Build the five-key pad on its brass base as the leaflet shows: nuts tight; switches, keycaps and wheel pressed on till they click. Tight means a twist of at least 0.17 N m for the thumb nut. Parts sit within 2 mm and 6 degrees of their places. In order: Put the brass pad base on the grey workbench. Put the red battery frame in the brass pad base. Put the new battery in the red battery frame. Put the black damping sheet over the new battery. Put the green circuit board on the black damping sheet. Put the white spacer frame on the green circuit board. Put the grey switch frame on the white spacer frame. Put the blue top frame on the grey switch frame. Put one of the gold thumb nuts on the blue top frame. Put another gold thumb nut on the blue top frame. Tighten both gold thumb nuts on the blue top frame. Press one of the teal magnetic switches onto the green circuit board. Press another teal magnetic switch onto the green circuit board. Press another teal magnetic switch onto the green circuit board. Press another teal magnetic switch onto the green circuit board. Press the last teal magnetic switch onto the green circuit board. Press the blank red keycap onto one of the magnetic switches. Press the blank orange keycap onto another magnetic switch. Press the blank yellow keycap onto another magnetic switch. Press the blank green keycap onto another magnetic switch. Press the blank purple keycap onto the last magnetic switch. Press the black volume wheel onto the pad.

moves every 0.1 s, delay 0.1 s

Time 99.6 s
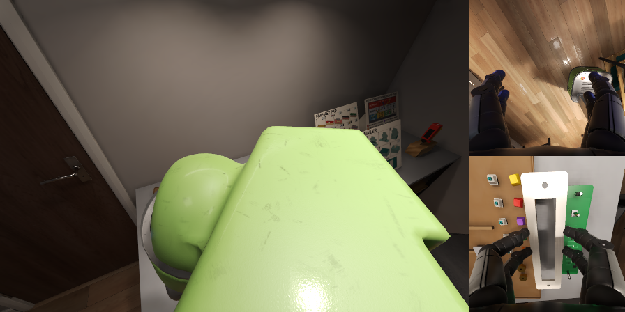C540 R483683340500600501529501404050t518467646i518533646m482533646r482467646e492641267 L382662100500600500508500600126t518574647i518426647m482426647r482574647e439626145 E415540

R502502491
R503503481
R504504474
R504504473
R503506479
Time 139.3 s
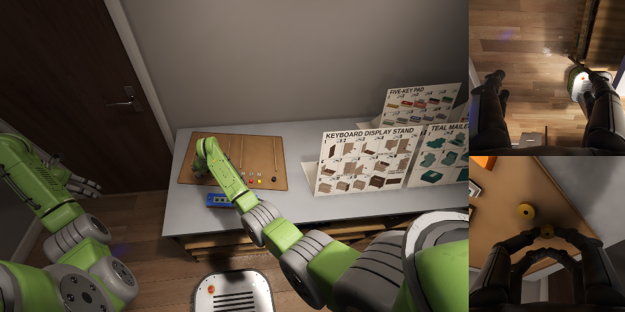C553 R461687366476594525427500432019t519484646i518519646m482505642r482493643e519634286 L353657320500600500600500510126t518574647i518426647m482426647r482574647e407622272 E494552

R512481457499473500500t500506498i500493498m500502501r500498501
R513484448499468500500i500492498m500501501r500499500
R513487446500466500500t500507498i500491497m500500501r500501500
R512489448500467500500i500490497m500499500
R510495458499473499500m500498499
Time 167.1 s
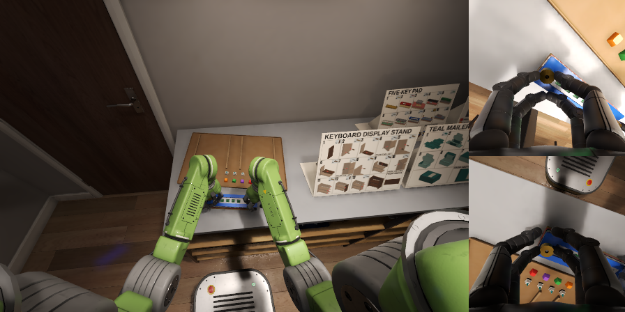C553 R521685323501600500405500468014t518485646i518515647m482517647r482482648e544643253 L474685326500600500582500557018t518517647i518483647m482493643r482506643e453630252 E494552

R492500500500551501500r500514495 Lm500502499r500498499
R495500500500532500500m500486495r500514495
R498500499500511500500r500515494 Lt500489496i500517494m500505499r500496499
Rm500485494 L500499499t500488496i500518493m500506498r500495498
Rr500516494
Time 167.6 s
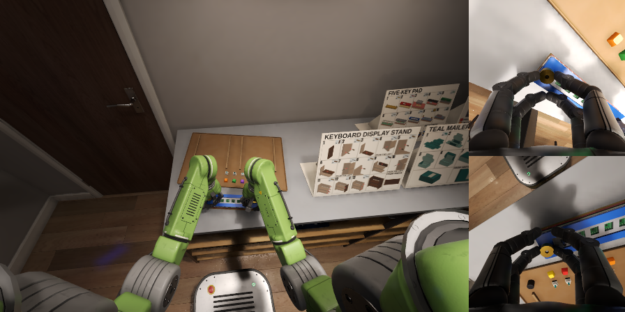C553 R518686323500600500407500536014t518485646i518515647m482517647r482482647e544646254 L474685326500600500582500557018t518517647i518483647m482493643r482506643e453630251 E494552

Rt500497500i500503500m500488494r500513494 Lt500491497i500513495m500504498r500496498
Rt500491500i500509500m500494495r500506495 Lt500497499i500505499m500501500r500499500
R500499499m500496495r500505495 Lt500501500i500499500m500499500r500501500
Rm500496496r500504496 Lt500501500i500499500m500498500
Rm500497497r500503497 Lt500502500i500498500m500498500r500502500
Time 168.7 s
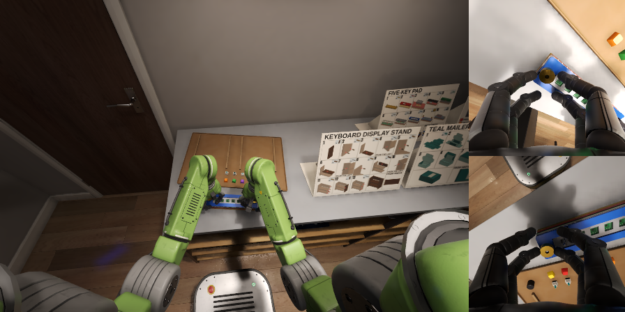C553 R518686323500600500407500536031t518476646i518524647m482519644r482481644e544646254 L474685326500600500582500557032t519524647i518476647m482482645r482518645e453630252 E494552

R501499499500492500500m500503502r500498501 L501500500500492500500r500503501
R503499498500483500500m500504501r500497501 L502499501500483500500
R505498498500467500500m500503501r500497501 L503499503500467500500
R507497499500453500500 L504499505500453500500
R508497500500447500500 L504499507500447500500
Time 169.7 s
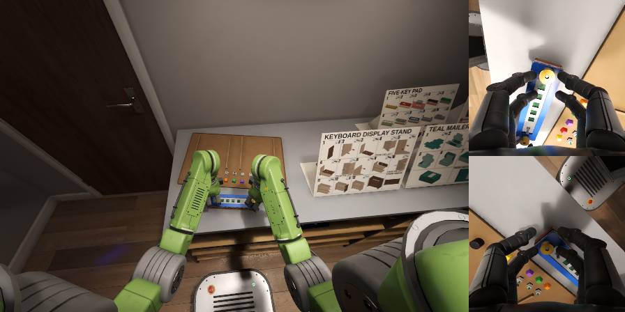C553 R523684325500600500440499420031t518476646i518524647m482523646r482477646e545640253 L476685331500600500467500594032t519524646i518476646m482477646r482523646e455635258 E494552

R501499507501445500500 L494500505500446500500
R500499507500446499500 L493499503500445501500
R498499507500446499500 L492499502500445500500
R497499506501446500500 L491499501500446500500
R495499505501446501500 L492500499500446500500
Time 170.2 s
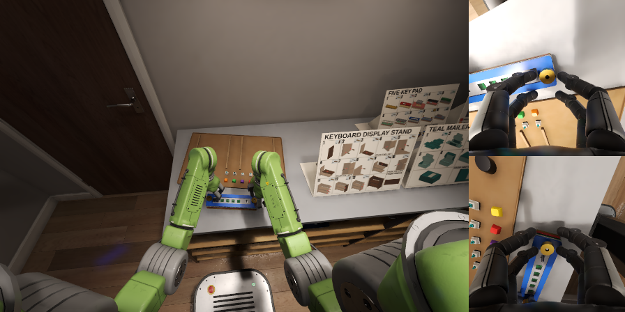C553 R524684329501600499537499407031t518476646i518524647m482523646r482477646e544635256 L472685334500600500402500520032t519524646i518476646m482477646r482523646e455638260 E494552

R494499505500446500500 L493499497500449500500
R493499504500445500500 L495499497500468500500
R492499502501446501500 L498500498500489500500
R492500499501446501500
R492500498500446500500
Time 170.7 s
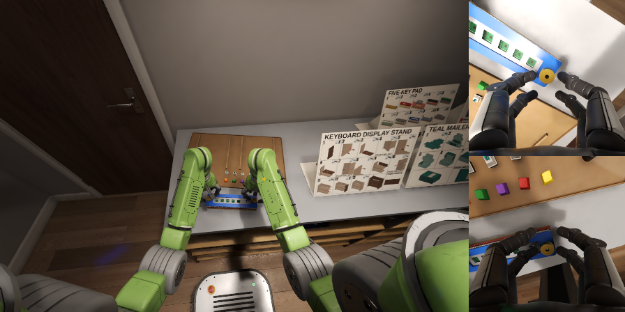C553 R520684331500600500599500484031t518476646i518524647m482523646r482477646e543631258 L469685333500600500412500452032t519524646i518476646m482477646r482523646e454641260 E494552

R492502497500446500500
R493503496500449500500
R496502497501468500500
hold
hold
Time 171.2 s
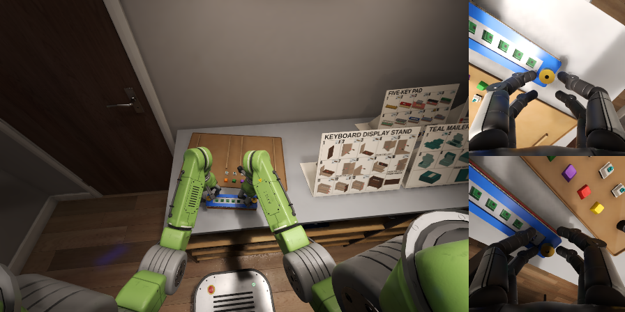C553 R517686330500600500575500566031t518476646i518524647m482523646r482477646e542628258 L469685333500600500412500453032t519524646i518476646m482477646r482523646e454641260 E494552

hold
Rt500503500i500497500m500498500r500502500 Lt500498500i500502500m500502500r500498500
R500499499500500500500t500505500i500495500m500496500r500504500 Lt500493500i500504500m500504500r500496500
Ri500495500 Lt500496500
R501499499500501500500t500505500i500495500m500496500r500504500 L500499499500501501500t500496500i500504500m500504500r500496500
R501499500500507500500t500505500i500495500m500496500r500504500 L501499500500506501500i500504500m500504500r500496500
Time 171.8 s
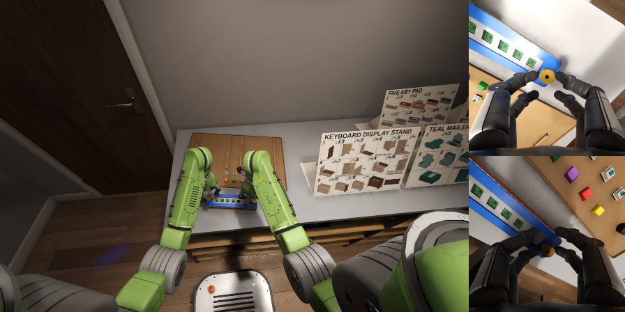C553 R517686330500600500574500567023t518480646i518520647m482520646r482480646e542628258 L469685333500600500412500453024t519519646i518479646m482480646r482520646e454641260 E494552

R502499500500515500500m500495500r500504500 L503499500500515500500t500501500i500504500m500504500r500496500
R504500501500532500500t500502499i500496499m500496499r500503499e500497502 L505499501500532499500t500496499i500506498m500505498r500494498e501500501
R507500502500547500500t500508496i500487494m500486494r500514494 L507500501501547500500t500485494i500520492m500519492r500481492
R508500501500553500500t500514493i500478489m500476489r500523489 L508500499501554500500t500475488i500532483m500530483r500470483
R508499499500554500500t500514494i500479490m500475489r500524489 L508499497500555500500t500474487i500535480m500529482r500471482
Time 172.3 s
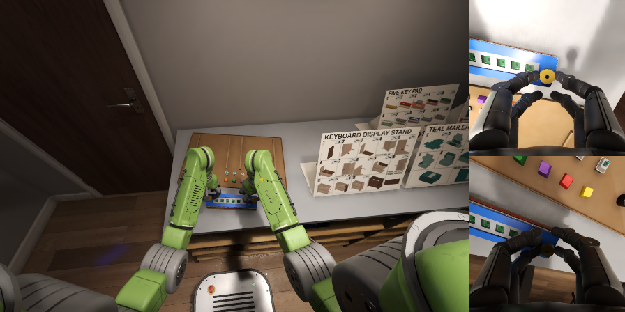C553 R519686331500600500596500527010t518487645i518513645m482518647r482483646e543628258 L471685334500600500400500496019t519517646i518482646m482488644r482511644e454640260 E494552

R508499497500555500500t500509496i500487493m500475488r500525488 L507499495500555500500t500474487i500536480m500524486r500476486
R508499496500555500500t500507497i500490495m500476489r500524489 L507499494500555500500m500523487
R507499494500555500500t500506497i500491495m500478490r500522490 L506499492500555500500
R506499493500554500500t500505497i500492496m500480491r500521491 L504499491500555500500i500535481
R504499492500554499500t500505498i500493497m500481492r500520492 L502499491500556500500t499476488i500534482m500522487r500478487
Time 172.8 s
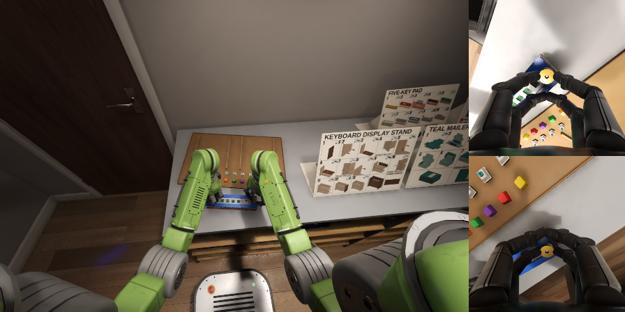C553 R523686330500600500573500432000t518492643i518504641m482517646r482483646e544633256 L475686332500600500446500584017t519516645i518483646m482495642r482505642e455637258 E494552

R503499491500555499500t500504498i500494497r500519492 L500499490500555500500t499477489i500533483m500521488r500479488
R501499490500555500500 L498499490500555500500i500532483m500520488r500480488
R499499490500555500500 L497499491500555500500t500478490i500532484m500520489r500481489
R498499491499554500500i500494497m500482492r500519492 L495499492500555500500i500531484m500519489
R496499492499554500500 L494499493500551500500i500531485m500519490
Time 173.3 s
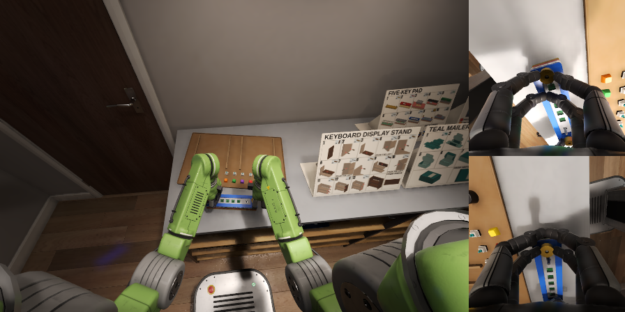C553 R524686326500600501479501402000t518492643i518504642m482517646r482483646e545638253 L476686327500600500545500589017t518516645i518483646m482495642r482505642e454634254 E494552

R494499493500554500500 L496499496500532500500t500479490i500530485m500518490r500482490
R494499493500554500500 Lt500479491i500529486m500517491
R493499495500555501500 L499499499500502500500t500482493i500525489m500514493r500486493
R492499497500555500500 Lt500489496i500516494m500505498r500495498
R491499498500555500500 Lt500488495i500518493m500507497r500494497
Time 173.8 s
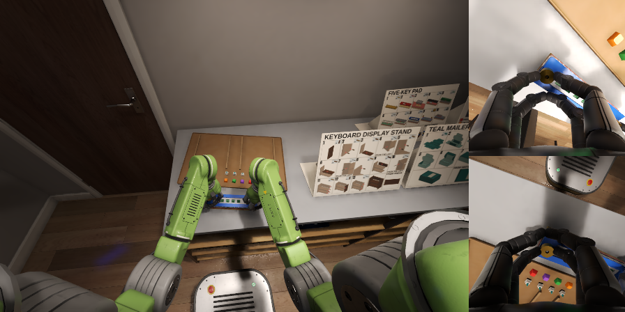C553 R521686323500600500405500468000t518492643i518504642m482517646r482483646e545643252 L474686326500600500583500556017t518516646i518483646m482494642r482505642e453633252 E494552

R492499500500550501500 L500500499t500486494i500519492m500509496r500492496
R495499500500531501500 Lt500484494i500521491m500510495r500490495
R498499499500511500500 Lt500490497i500513496m500503499r500497499
R500499499500502500500 Lt500493497i500510496m500499500r500501500
hold
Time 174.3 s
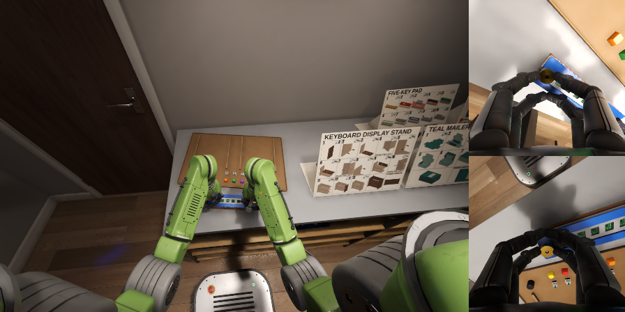C553 R518686323500600500407500536000t518492643i518504642m482517646r482483646e544645254 L474686326500600500582500557018t518516646i518483646m482494643r482506643e453633252 E494552

Rt500504498i500495497 Lt500495498i500508498
Rt500499500i500501500m500487495r500513495 Lt500498500i500503500m500501500r500499500
Rt500491502i500511503m500498499r500502499 Lt500500501i500500501r500499500
Rt500486504i500518505m500506501r500494501 Lt500501500i500499500m500499500r500501500
Rt500487504i500517505m500506501r500493501 Lt500502500i500498500m500498500
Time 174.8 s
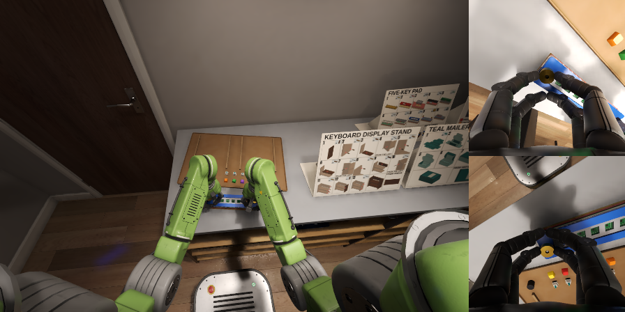C553 R518686323500600500407500536005t518487644i518509643m482518646r482482646e544645254 L474685326500600500582500557021t518518647i518481647m482493643r482507643e453633252 E494552

Rt500492502m500506501r500493501 Lt500502499i500498499m500497500r500503500
Ri500505501m500503500r500496500 Lt500505500i500494500m500492501r500508501
Rr500499500 Li500496500m500489502r500512502
Lm500489503r500512503
Lm500492502
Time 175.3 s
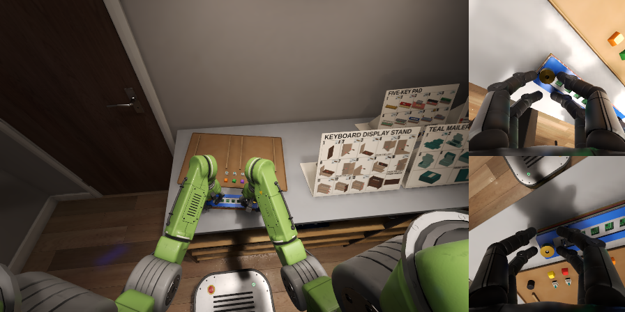C553 R518686323500600500407500536030t518477647i518523647m482524647r482476647e544645254 L474686326500600500582500557031t518523647i518477647m482484644r482516644e453633252 E494552

R500499499500499500500 L500499499500498500500m500495502r500505502
R501499498500492500500 L501499500500492500500m500497501
R502498498500483500500 L502499501500483500500
R505497499500466500500 L503499503501467500500r500501500
R508497499500452500500 L504499505501453500500m500499500
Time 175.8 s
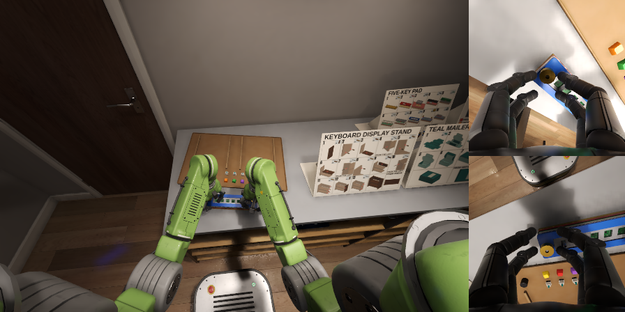C553 R519685323500600500402500517031t518477647i518523647m482523646r482476647e544645253 L475686326500600500570500572031t518524647i518476647m482477647r482522647e454633253 E494552

R508498500500445500500 L504500506500447500500
R508499502500444500500 L502499508500445500500
R507499504500444500500 L500499508500445500500
R506499505501444500500 L498500507500445500500
R504500506501444500500 L497500507500445500500
